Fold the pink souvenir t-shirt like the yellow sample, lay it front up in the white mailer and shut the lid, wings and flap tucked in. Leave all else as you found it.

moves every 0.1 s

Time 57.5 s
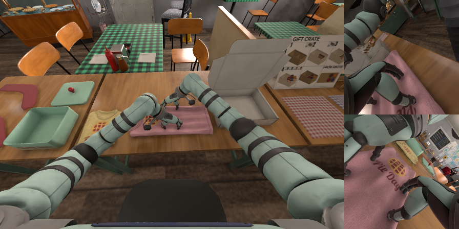C556 R498631347500600500400500497056t513505604i517574605m503573605e563591290 L500631316501600500400501497056t513495604i518426606m504427605e421606275 E500547

R500502499 L501501499
R501502499 L501502499
R501502499 L500502499
R500502499 L500501499
R500501499 L500501499
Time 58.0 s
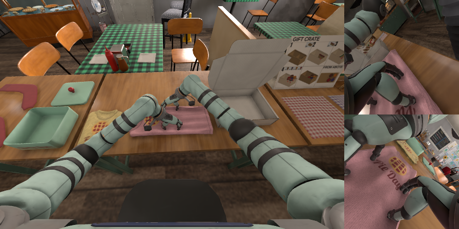C556 R498633347500600500400500497056t513505604i517574605m503573605e562592290 L500633317501600500400501497056t513495604i518426606m504427605e421607274 E500547

R500501499 L500502499
R500502499 L500502499
Rm500501500 L500502499m500499500
Ri501500500
L500502500
R501502499 Li501500499
hold
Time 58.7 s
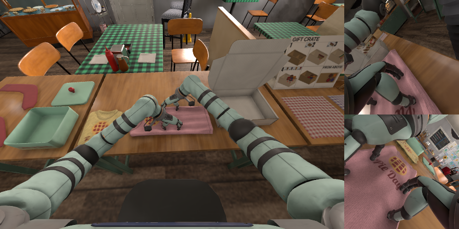C555 R498633347500600500400500497056t513505604i518574605m503573605e562592290 L500633317501600500400501497056t512495604i518427605m503427605e422607274 E500547

Rt500501501
Rm500502501
Lm500498500
Ri500499501 Lm500498501
Ri500496501m500498501 Lt500497501i500504501m500502501
Rt500502499i500495500m500495500 Lt500494500i500507501m500505501
Ri500497499m500495500 Lt500495500
R501502499i500497500m500495500 Lt500496500m500505500
